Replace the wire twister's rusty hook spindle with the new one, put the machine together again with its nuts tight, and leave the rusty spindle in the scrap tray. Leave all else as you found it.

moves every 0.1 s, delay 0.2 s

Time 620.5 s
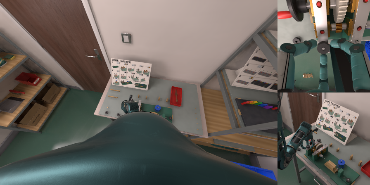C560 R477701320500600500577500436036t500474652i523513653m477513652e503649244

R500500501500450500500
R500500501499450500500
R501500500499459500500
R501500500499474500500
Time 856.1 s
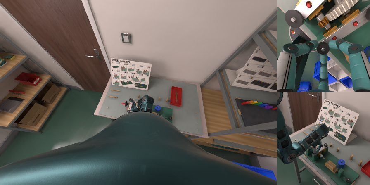C560 R497702317500600500598500519027t500477653i519511652m481511652e502649255

R500500500500509500500m520488488
R500499500500526500500t500518490i479488486m522487486
R501499500500538500500t500520489i476486484m525485483
R501499500500541500500
R501499500500541500500t500524486i472484480m530483478
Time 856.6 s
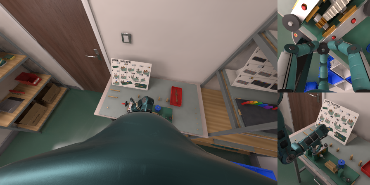C560 R497702316500600500600500502022t500480652i516509651m483510652e502649252

R500499500501541500500t500527484i468482476m533481474
R500499500501541499500t500530481i466480471m536479469
R501499500501541499500
R500499499501542500500m537479469
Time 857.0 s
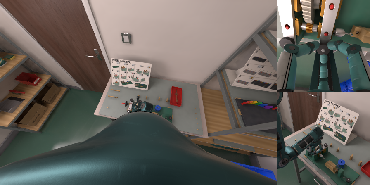C560 R497702317500600499583500444021t500481651i516509651m483510651e500649242

R500498499501542500500m537478468
R500498500501532500500t500516492i481489488m521488487
R500498500501515500500t500499500i499500500m501500500
Ri501500500m499500500
